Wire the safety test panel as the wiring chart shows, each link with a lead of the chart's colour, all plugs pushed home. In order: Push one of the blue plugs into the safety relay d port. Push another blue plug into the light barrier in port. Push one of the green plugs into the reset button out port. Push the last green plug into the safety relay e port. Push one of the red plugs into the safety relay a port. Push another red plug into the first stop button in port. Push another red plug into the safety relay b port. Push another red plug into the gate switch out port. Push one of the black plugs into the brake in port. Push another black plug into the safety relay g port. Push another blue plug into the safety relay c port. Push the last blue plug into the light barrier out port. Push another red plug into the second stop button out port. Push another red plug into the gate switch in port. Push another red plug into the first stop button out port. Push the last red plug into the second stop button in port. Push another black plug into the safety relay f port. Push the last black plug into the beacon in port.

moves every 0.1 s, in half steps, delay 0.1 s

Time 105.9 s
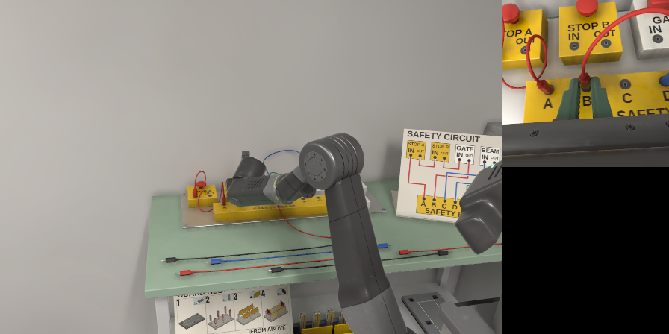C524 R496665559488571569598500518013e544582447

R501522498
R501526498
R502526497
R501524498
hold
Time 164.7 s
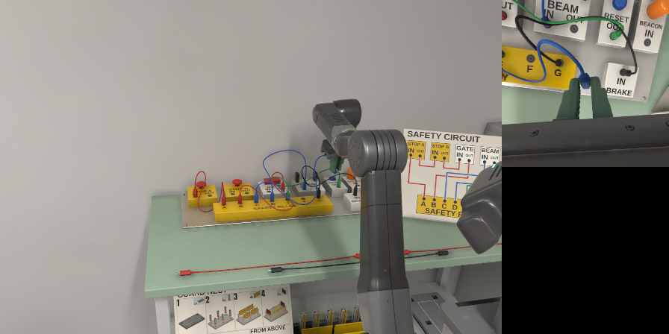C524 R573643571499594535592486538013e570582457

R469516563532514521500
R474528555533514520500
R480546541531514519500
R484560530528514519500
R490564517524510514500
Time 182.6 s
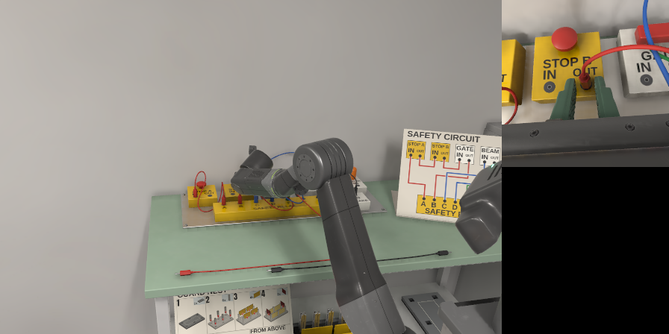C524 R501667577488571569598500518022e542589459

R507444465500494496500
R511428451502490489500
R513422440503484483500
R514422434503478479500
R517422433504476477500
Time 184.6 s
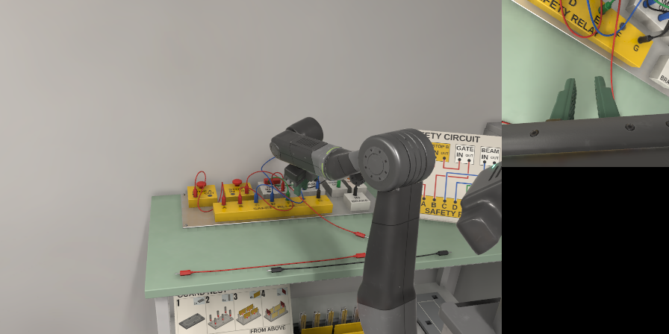C524 R543645532507592538568468566023e567571424

R550530502468498476500
R549530499469498477500
R549528499469498477500
R549528499468498479500
R548528501468498479500
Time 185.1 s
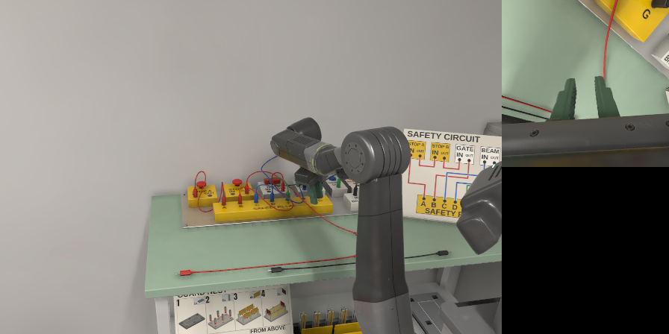C524 R556653532527596510559475577023e562575439

R549528499468496476500
R548528498468496476500
R547530500469498477500
R548530498469498477500
R545530499469496477500
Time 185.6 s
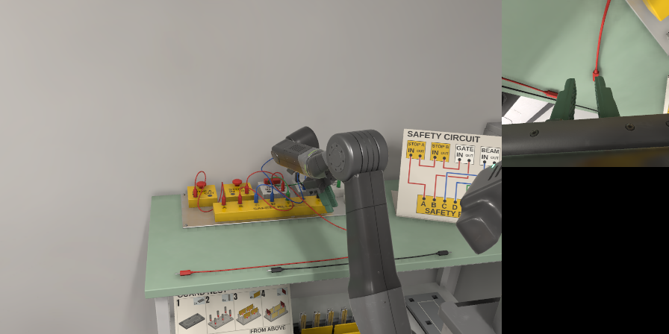C524 R569661533546587483554488584023e558583456

R542530500470496480500
R535526500475498483500
R526518499482498487500
R515510498491498492500
hold
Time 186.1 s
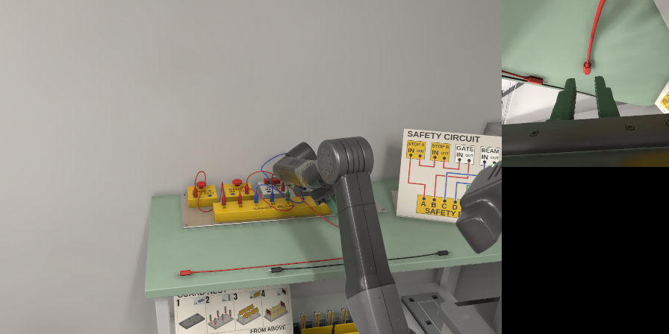C524 R579668533560572465550500587023e556591469

hold
hold
hold
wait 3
R511506493500504500500
R523512486500506500500
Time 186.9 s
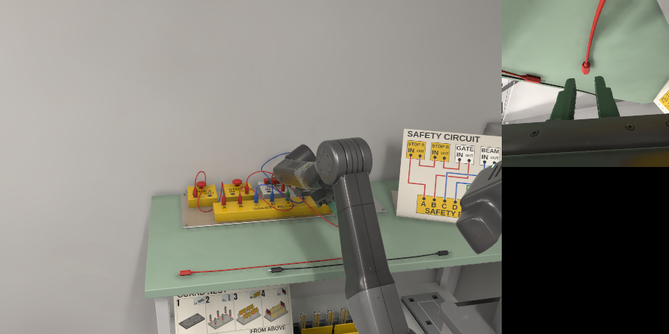C524 R580669533561571464550500587023e556592470

R539520477500510500500
R547526472500512500500
R539532477500508500500
R524530484500504500500
R512522491
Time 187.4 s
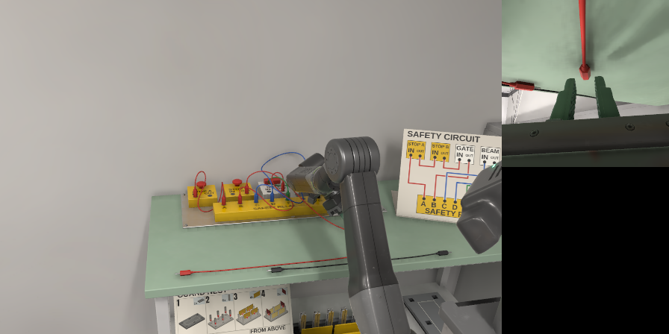C524 R589676527558570459557501582023e560591470

R506514494
R502508497
hold
hold
R500498500500502500477
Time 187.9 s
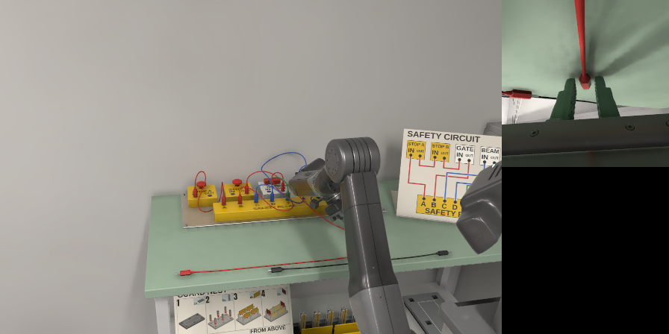C524 R590679526558570459557501582023e561592471

hold
R499498497
hold
hold
hold
R501488498
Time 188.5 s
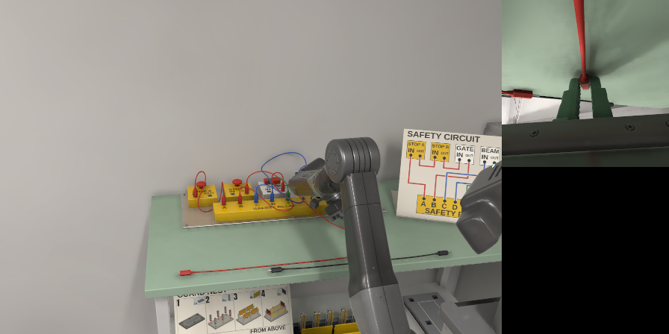C524 R590679526558570458558501582013e561592471

R498474499502500501500
R489454503507500504500
R476440504511502509500
R461432507517506515500
R450432510524510519500
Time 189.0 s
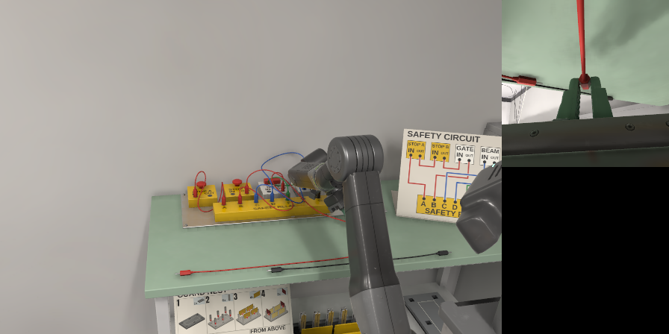C524 R588670527555574461558499581013e561588466

R442434512526510523500
R436440513528510524500
R431446514528510524500
R425452516528510524500
R422458516528510524500
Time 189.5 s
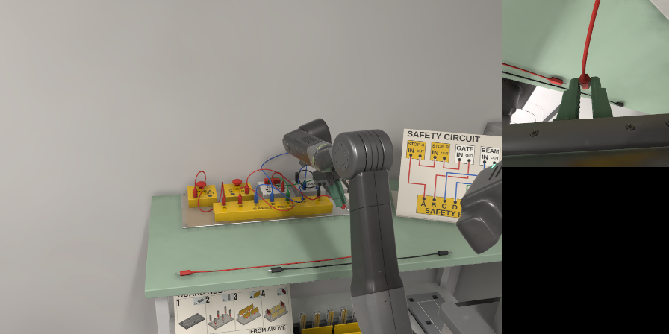C524 R572654531536590477566492575013e561582455

R421460518528510524500
R423462519528510524500
R425466525528508524500
R432476539528508524500
R441488551528510524500
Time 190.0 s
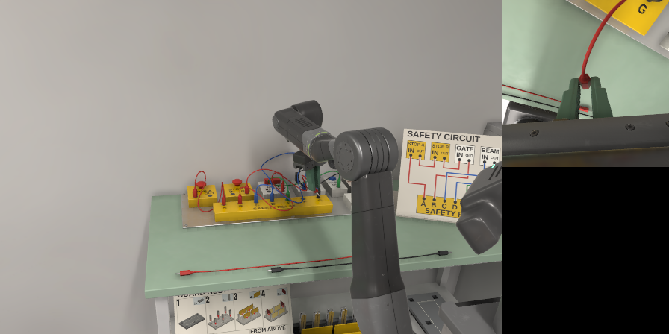C524 R551643537515599499574489566013e560578447

R449498565528510524500
R453504574529510525500
R455506578529510525500
R456506576531510523500
R455506578529510522500
